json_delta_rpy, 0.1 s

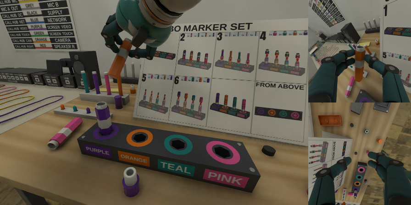R 504 -74 244, 0 -1 -100, -76 -65 0, 39, tips 0 -29 145, 12 28 146, -12 28 146. L 381 321 199, 29 88 -38, 72 -46 -52, 19, tips 0 19 144, 12 -18 146, -12 -18 146. Base. Head 40 25. Camera 175 59 207, 70 58 -42, 64 -77 0

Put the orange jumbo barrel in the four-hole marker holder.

{"left": {"position": {"x": -7.5, "y": -11.3, "z": -6.0}, "rotation": {"roll": 1.2, "pitch": -3.8, "yaw": 1.1}, "grip": 0.04}}
